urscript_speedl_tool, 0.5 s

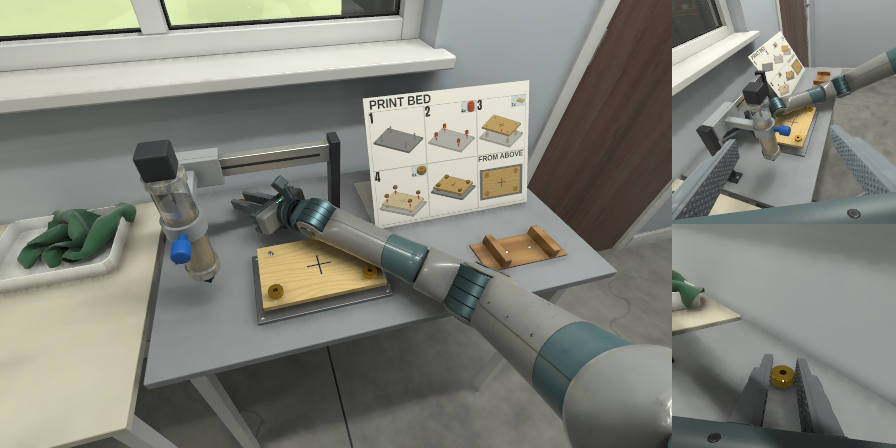R -240 545 650, -78 28 57, 59 -1 81, 27. L -386 182 182, 70 44 55, 62 0 -79, 110. Base. Head -14 44. Camera 574, 0 70 72, 100 0 0

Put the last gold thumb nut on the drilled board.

speedl(in_tool([0.007, -0.006, -0.026, 0.02, -0.01, -0.01]), a=5) # right
rq_move(255) # right
speedl(in_tool([0.000, 0.000, 0.000, 0.00, 0.00, 0.00]), a=5) # left
rq_move(36) # left
set_base([0.000, 0.000, 0.002])
set_head([0.00, 0.00])
